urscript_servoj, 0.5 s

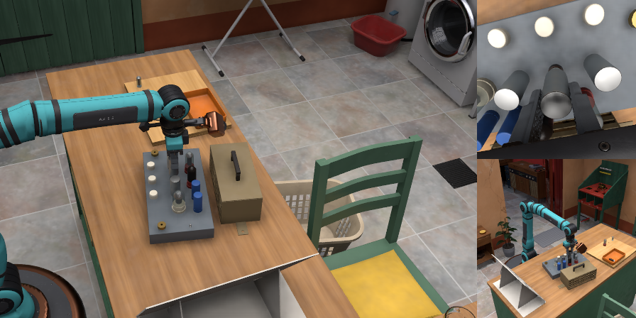R joints 12 0 97 0 83 14, 644 -128 128, 0 0 -100, 44 90 0, 30. Base. Camera -6 -1228 1312, 47 57 -67, 80 -60 5
servoj([0.2158, 0.0003, 1.6890, -0.0011, 1.4528, 0.2422])
rq_move(186)
set_base([0.000, 0.000, 0.0000])

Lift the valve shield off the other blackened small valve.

servoj([0.2157, 0.0012, 1.7204, -0.0008, 1.4180, 0.2425])
rq_move(206)
set_base([0.000, 0.000, 0.0003])
